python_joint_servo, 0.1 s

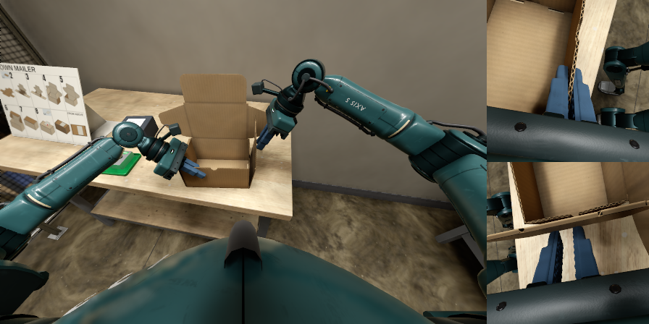R joints 76 32 -66 95 -88 85 -28, 481 -52 152, -1 43 -90, 100 -3 -2, 13. L joints 39 49 -41 106 99 -74 127, 427 130 78, -3 -73 -68, -100 3 0, 3. Torso joints 341. Base. Head 0 47. Camera 109 0 469, 68 0 -73, 0 -100 0
right.servo_j([1.321, 0.555, -1.152, 1.654, -1.536, 1.489, -0.484])
right.gripper.move(0.013)
left.servo_j([0.674, 0.862, -0.708, 1.854, 1.729, -1.286, 2.209])
left.gripper.move(0.003)
torso.move(0.341)
base.move(0.000, 0.000, 0.000)
head.move(-0.001, 0.819)

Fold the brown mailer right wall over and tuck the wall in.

right.servo_j([1.379, 0.424, -1.207, 1.586, -1.583, 1.533, -0.410])
left.servo_j([0.675, 0.861, -0.710, 1.853, 1.728, -1.287, 2.209])
left.gripper.move(0.000)
head.move(0.000, 0.816)
